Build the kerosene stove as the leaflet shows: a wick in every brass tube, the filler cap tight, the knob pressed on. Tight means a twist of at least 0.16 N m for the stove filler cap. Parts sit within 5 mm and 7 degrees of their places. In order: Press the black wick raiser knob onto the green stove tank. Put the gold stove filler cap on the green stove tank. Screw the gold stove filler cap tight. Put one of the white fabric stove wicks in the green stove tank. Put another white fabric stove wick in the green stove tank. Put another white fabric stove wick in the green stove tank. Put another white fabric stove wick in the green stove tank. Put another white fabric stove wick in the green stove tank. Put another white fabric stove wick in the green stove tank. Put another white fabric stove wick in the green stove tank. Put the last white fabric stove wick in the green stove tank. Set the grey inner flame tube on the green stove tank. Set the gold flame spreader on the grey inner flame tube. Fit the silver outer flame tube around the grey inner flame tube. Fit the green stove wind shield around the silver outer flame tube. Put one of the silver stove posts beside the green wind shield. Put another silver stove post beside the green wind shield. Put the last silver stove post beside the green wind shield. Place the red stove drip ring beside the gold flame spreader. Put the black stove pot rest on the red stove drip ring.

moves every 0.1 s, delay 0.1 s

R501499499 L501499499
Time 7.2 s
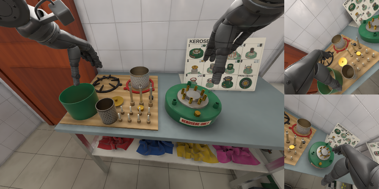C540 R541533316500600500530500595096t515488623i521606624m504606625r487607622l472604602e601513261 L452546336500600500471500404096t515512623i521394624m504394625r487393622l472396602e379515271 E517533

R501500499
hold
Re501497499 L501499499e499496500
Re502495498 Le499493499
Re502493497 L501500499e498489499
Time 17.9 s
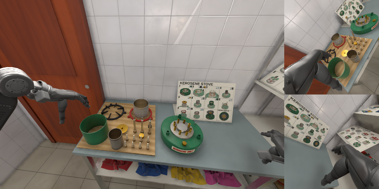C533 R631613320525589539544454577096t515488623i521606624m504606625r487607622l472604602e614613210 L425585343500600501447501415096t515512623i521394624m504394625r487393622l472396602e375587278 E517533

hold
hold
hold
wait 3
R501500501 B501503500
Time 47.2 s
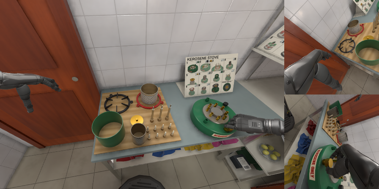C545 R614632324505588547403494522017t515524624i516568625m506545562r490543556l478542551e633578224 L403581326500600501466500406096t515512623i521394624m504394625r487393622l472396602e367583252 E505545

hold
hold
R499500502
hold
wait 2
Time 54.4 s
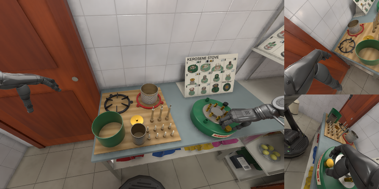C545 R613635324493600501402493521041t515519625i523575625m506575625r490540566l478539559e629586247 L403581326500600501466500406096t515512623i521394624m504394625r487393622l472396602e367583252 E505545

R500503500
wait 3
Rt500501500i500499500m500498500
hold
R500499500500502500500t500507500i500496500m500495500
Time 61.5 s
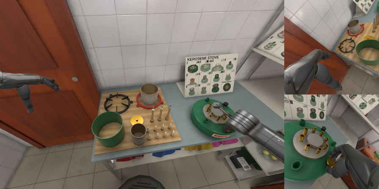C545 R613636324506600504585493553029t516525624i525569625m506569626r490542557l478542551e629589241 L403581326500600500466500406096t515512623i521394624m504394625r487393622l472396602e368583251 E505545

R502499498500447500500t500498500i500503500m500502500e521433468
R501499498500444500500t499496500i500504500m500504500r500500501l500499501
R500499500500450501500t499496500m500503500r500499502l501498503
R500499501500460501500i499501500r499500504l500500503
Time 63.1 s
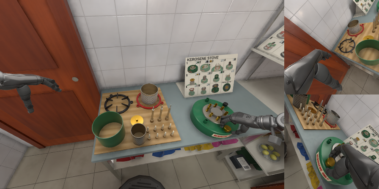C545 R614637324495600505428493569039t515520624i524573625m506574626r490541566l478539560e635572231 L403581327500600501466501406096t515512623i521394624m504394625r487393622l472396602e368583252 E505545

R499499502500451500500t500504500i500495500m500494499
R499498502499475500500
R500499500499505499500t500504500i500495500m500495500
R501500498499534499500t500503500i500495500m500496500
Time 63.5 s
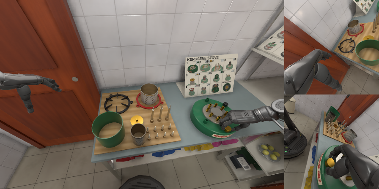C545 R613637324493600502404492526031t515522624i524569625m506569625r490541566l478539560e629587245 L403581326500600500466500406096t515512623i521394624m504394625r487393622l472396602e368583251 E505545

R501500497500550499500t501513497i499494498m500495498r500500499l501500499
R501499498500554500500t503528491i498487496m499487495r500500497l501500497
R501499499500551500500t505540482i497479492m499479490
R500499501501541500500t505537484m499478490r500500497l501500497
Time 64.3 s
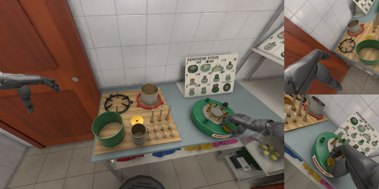C545 R614637324498600506467493594025t515528624i525567625m507568625r490541561l479540555e637557230 L403581326500600500466500406096t515512623i521394624m504394625r487393622l472396602e368583251 E505545

R499499499500523500500t503527490i497485496m498484494r500501497l500500498
R500499500500527500500t503523492i497487496m499486494l500501498
R500499500500530500500t503519494i497488496m500487495
R500499500501532499500t503517495i498488497m500488496r499501498l500501499
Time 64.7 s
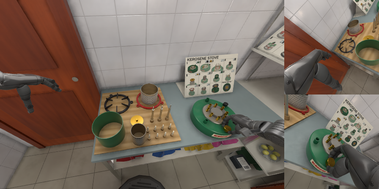C545 R613637324500600506501494600025t515528624i524567625m506569625r490541557l479540552e637555231 L403581326500600500466500406096t515512623i521394624m504394625r487393622l472396602e368583251 E505545

R501499500501537499500t502516496m500487496l500501499e497539499
R501499500500546499500t502520494i498487496m500486495r499501499e493552510
R500499500500554500500t502524492i497484495m500484494r500501499e487563523
R500499501500557499500l500501500
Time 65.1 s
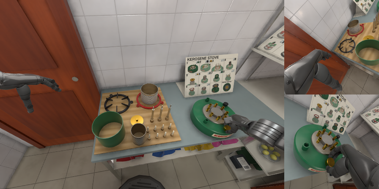C545 R613637324502600506543493590026t516527624i525567625m506568625r490542556l478541551e636568231 L403581326500600501466500406096t515512623i521394624m504394625r487393622l472396602e368583252 E505545

R499499500499549499500t501526491e476561536
R499499500499530499500
hold
hold
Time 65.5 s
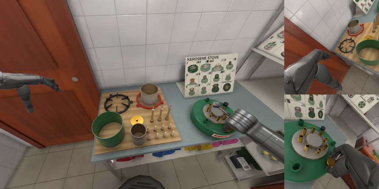C545 R613637324506600504588493547025t516527624i524567625m506567626r490543556l478542551e628590242 L403581326500600500466500406096t515512623i521394624m504394625r487393622l472396602e368583251 E505545

R500499498500500500500t502524492i497486496m499486494
hold
hold
R500499500500500500500t501522493i498486496
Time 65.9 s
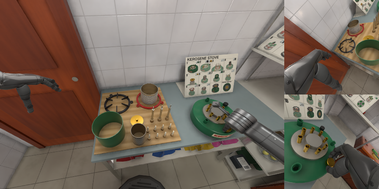C545 R613637324506600504588493546025t516527624i524567625m505567625r490543556l478542551e628590242 L403581326500600500466500406096t515512623i521394624m504394625r487393622l472396602e368583251 E505545

hold
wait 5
Rt500523493m501487495
hold
R500499500500498500500t500513497i499492498m500493497
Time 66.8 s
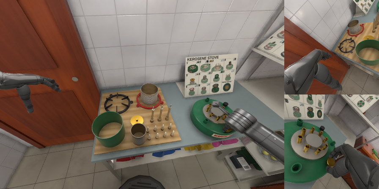C545 R613637325506600504588493546026t516526624i524567625m506567625r490543556l478542551e628591243 L403581326500600500466500406096t515512623i521394624m504394625r487393622l472396602e368583252 E505545

R500499499500494500500t500501500i500499500m499499500
R501499499499483500500t500499500i500501500m499501500
R501500498499466500500t500499500i500502500m500501500
R501500498500451500500t499499500i500502500m500502500
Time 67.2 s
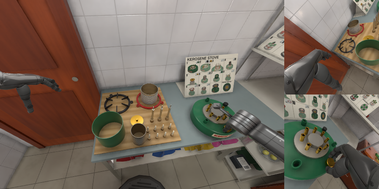C545 R613636324505600504581493558029t516524624i524569626m505569626r490543556l478542551e630588241 L403581326500600500466500406096t515512623i521394624m504394625r487393622l472396602e368583252 E505545

R501499498500444500500t500498500i500502500m500503500
R500499499500445500500t499495500i499505500m500505500r500499502l500499501
R500499500500455501500t499496500r500498506l501498505
R501499501501466501500i499503499r500499504l500499503
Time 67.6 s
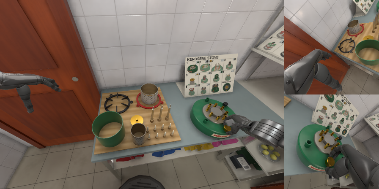C545 R613637324503600505526494596037t516521624i524573626m505573626r490542557l478541552e636564232 L403581327500600501466501406096t515512623i521394624m504394625r487393622l472396602e368583252 E505545

R501499501501472501500i500500499m501500500r500498504l501498505
R502499501501474501500i500499500r500499505l501499504
R501499501500475501500
R502499501500476500500
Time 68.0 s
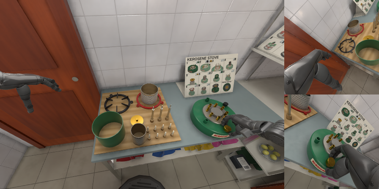C545 R613637324499600506489494599039t515520624i523574625m506574626r490540564l479539558e637555230 L403581327500600501466501406096t515512623i521394624m504394625r487393622l472396602e368583252 E505545

R501500501500476500500r500500502l500500501
R501499501501476500500l500500501
R500499501501476500500
R500499501500471500500
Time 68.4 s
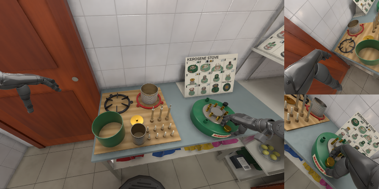C545 R614636324498600506460493591039t515520624i523574626m506574626r490540566l479539559e637557231 L403581327500600501466501406096t515512623i521394624m504394625r487393622l472396602e368583252 E505545

R500500501500461500500e494549509
R500499501500451500500
R500500500500444500500
R500499501500447500500t500503500i500496500m500496500
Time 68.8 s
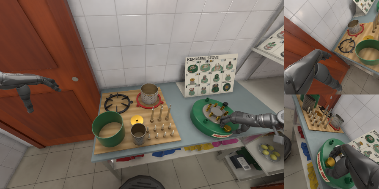C545 R614636324495600505420493559039t515520624i523574626m506574626r490540566l479539559e635573234 L403581327500600501466501406096t515512623i521394624m504394625r487393622l472396602e368583252 E505545

Rt500505500i500495500m500494500
R499500501499495499500t500505500i500495500m500494500
R500500499499526499500t500504500i500494500m500494500
R501500498500545499500t500501500i500499500m500498499e516461458
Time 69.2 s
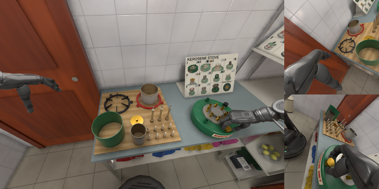C545 R614637324494600503405493531030t515523625i523569626m506569626r490540566l479539559e631584244 L403581326500600500466500406096t515512623i521394624m504394625r487393622l472396602e368583251 E505545

R501499497500551499500t502518495i499492498m499491496r500501498l500500499
R501499498500549499500t503532488i498484494m499483492r500500497l500500497
R501499500500543500500t504537484i497479493m499478490r500500497l501500497
R500499501501535500500t504534485i497479493r500500497
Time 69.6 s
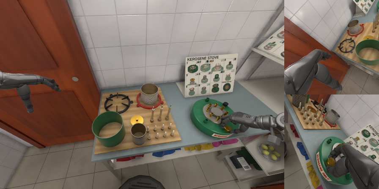C545 R614637324497600505441494580025t515528623i524568625m506570626r490540564l479539557e636568232 L403581327500600501466501406096t515512623i521394624m504394625r487393622l472396602e368583252 E505545

R501499500501528500500t504535485i497478492m499477490r500500497l501501498
R501499500501524500500t503533486i497480493m500478491r500500497l500500498
R501499500500524500500t503530488i497481494m500480492r500500497l500500498
R501499500500524500500t502526491i497484496m501483494r500500497l500500498
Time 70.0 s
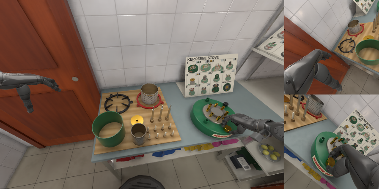C545 R614637324499600506474494596025t515528624i524568625m506569626r490540561l479540555e637556230 L403581326500600501466500406096t515512623i521394624m504394625r487393622l472396602e368583252 E505545

R500499500500526500500t501522492i498486496m500485494l500501498
R501499500500529500500t501520494i498487496m500486495r500501498l500501498
R501499500500531500500t501517495i498489496m500487495l500501498
R501499500501533499500t501515496i498489497r500501499
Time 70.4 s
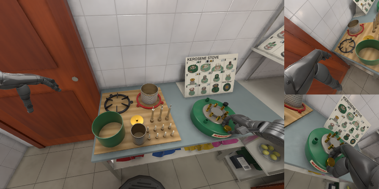C545 R613637324500600506508494600026t515528624i525568626m506569626r490540558l479541552e637556230 L403581326500600500466500406096t515512623i521394624m504394625r487393622l472396602e368583252 E505545

R501499500500541499500r499501499l500501499e496543505
R501499500500549499500t501523492i497486496m499485494
R501499500500557499500t502527490i497484495m499483493r500501499e481575526
R501499500500557499500t501523493i498487496m499486495
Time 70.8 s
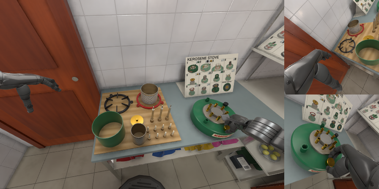C545 R613636324503600505551494586026t516527624i525567625m507568626r490541557l478542551e636571232 L403581326500600500466500406096t515512623i521394624m504394625r487393622l472396602e368583252 E505545

R501499499500537499500t500509498i499495499m500495499
R501499499499511499500t500499500i500501500m500501500r500499500
R502499498499480499500t500499500i500502500m501502500
R502500498499458499500t500499500i500502500m501502500
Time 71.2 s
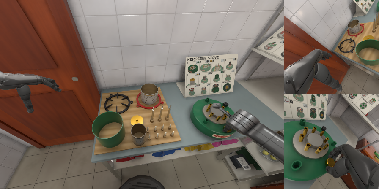C545 R613637324506600503585494553029t516525624i525568626m506569626r490541556l478542551e629590240 L403581326500600500466500406096t515512623i521394624m504394625r487393622l472396602e368583251 E505545

R502500497500446500500t499499500i500503500m500503500e523430467
R501499498500443500500t499496500i500505500m500505500r500500501l500499501
R499499500500450501500i499504500r500499504l500498504
R499498501500459501500m500502500l500499503
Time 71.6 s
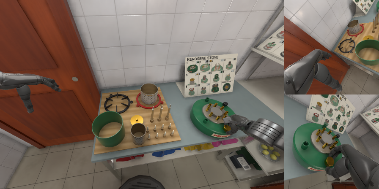C545 R614637324504600505535494593036t516522624i525573626m507573626r490541557l478541551e636569232 L403581327500600501466501406096t515512623i521394624m504394625r487393622l472396602e367583252 E505545

R499499501500468501500r500500506l501499505
R500499500501472501500m499499499
R500499500501474501500r500500504l500500503
R501499500501475500500i500499500l500500502
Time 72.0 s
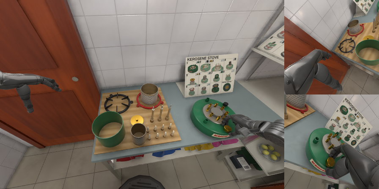C545 R613637324500600506494494600039t516520624i524574626m506574625r490540563l479540557e637556230 L403581327500600501466501406096t515512623i521394624m504394625r487393622l472396602e368583252 E505545

R501499501500477500500r500500502
R501499501500477500500
R500499501500477500500l500500501e499524497
R500499501501477500500
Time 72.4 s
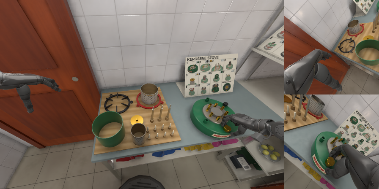C545 R614637324499600506464494593038t516520624i524573626m506574625r490540566l478540559e637556231 L403581327500600501466501406096t515512623i521394624m504394625r487393622l472396602e368583252 E505545

R501501499500470500500
R501499501500458500500l501499501
R500499502500447500500
R499500502500441500500
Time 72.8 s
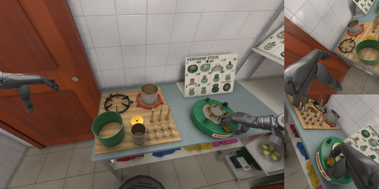C545 R614636324496600505428494569039t516520624i524574626m506574625r490540566l479539560e635574231 L403581327500600501466501406096t515512623i521394624m504394625r487393622l472396602e368584252 E505545

R499499502500451500500t499505500i500494500m500501500
R498498501499474500500
R500499499499505499500t500505500i500494500
R501500497499533499500t500501500i500495500
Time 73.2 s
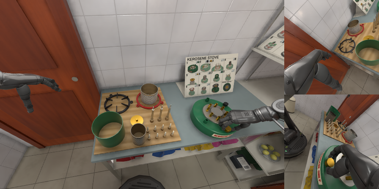C545 R613636324493600503404493526033t515523624i524569626m506575625r490540566l479539560e629588245 L403581326500600500466500406096t515512623i521394624m504394625r487393622l472396602e368583251 E505545

R502500497499549499500t501512497i499494498m500494499r500500499l500501499e513474452
R501500498500552500500t502524493i498488496m500488497r500500497l500500497
R502500500501551500500t504534486i497481493m500483494
R502499501501544500500t505537482i496476491m500481492r500500497l501500497
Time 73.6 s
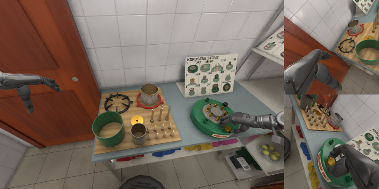C545 R614637324496600504434494575026t515529623i525568625m506572625r490540564l479539558e633580232 L403581327500600501466501406096t515512623i521394624m504394625r487393622l472396602e368584252 E505545

R500499502501537500500t505535483m499480492r500500497l501501497e509451495
R499499503500532500500e502486493
R499499502500530500500t505534484r500500497l500500498e496519487
R501499502500535500500t504532485i497480493m500483493l500500498
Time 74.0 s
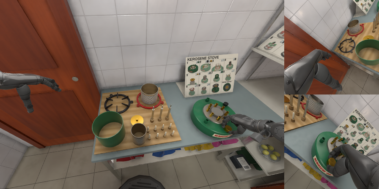C545 R613637323498600505476494597023t515531623i524566625m505571624r491540561l479540555e637564227 L403581326500600500466500406096t515512623i521394624m504394625r487393622l472396602e368584252 E505545

R502499501501540499500t503525490i497484495m501487495r499500497l500500498
R502499501500546499500t502521492i497486496m501488496l500501498
R502499501500552499500t501523491i497485495r500501498l500501498
R502499501500558499500t501525490i497483494m500486495
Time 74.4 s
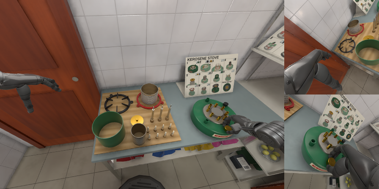C545 R613637324501600506519494598024t516530623i524567625m506572624r490540558l479540553e632581222 L403581327500600501466501406096t515512623i521394624m504394625r487393622l472396602e368584252 E505545

R502499501500560499500t501524491r500501499l500501499
R502499500500556499500i497484495m500487496r499501499e467550549 L501499500
R501498500499537499500
R501498498499517499500
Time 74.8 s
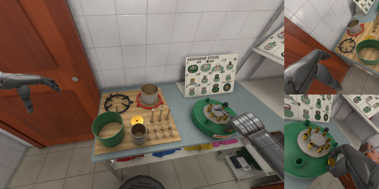C545 R613637324505600504581494559024t516530623i525567625m506572624r490541556l478541551e620604235 L403581326500600500466500406096t515512623i521394624m504394625r487393622l472396602e368584252 E505545

Rt501525490m500486495r500502500
hold
R500499498500500500500
hold
